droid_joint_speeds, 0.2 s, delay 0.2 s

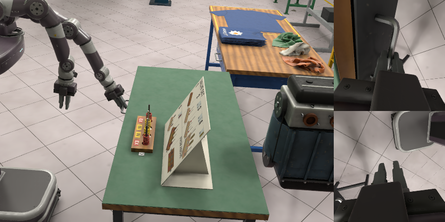R joints -20 43 34 89 7 21 104, 377 -60 862, -14 0 -99, -99 0 14, 17. L joints -1 85 20 50 -14 -6 -75, 627 178 740, 51 -3 -86, -86 0 -51, 12. Torso joints 798. Base. Camera 862 -1528 1732, 0 86 -51, 100 3 6

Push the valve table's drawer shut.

[0.00, 0.00, 0.00, 0.01, 0.00, 0.00, 0.00, 0.81, -0.01, 0.07, -0.11, -0.01, -0.09, 0.04, 0.09, 0.93, 0.000, 0.000, 0.000, 0.00]
